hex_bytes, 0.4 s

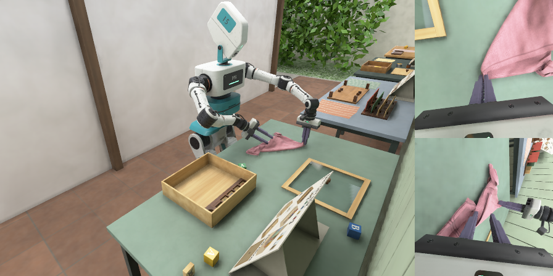R 367 748 1321, 85 53 -5, 52 -85 -3, 36. L 595 773 1323, 0 100 0, -75 0 66, 3. Base. Camera 801, -1 48 88, 100 3 0

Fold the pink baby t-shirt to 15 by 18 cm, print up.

7D888E88E800800800B8B800800800800800800FD5800800800
